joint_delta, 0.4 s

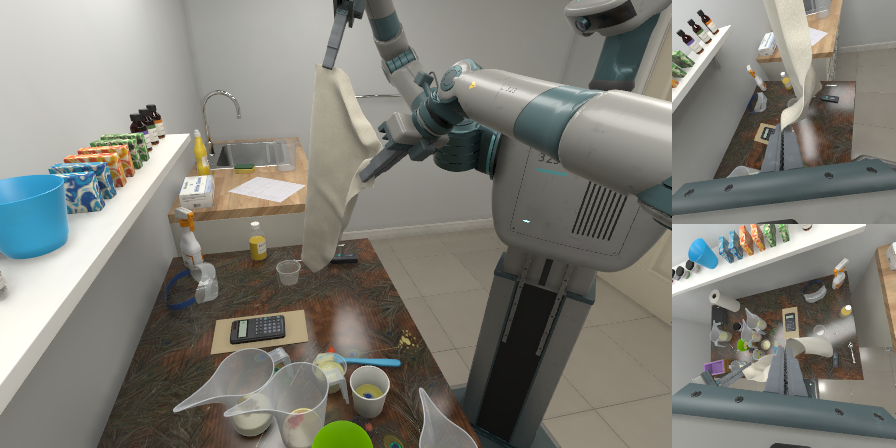R joints 71 139 -18 111 134 -107 60, 121 -559 1460, 44 -5 -89, -79 -50 -36, 2. L joints 103 -17 -76 112 77 -58 22, 245 -373 1257, -8 -70 -71, -91 34 -24, 2. Torso joints 796. Camera 862 -38 1508, -73 -50 -46, -56 83 0

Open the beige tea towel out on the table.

R546534426492464504554500 L565496552411610451361503
